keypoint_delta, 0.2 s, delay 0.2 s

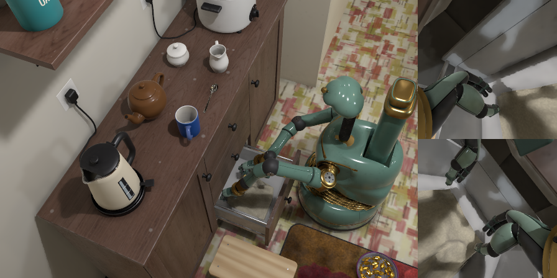R 10 1896 1016, -5 100 1, -98 -5 19, 28, tips 13 19 105, 18 60 105, 3 60 105. L -77 1896 888, 10 99 4, 99 -10 2, 28, tips 13 -19 104, 18 -60 105, 3 -60 106. Camera 2068, -8 84 54, 100 10 0

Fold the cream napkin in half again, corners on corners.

R502498499505500499496500501t500500500i500500500m500500500 L503499500503500498494501501t500500500i500500500m500500500
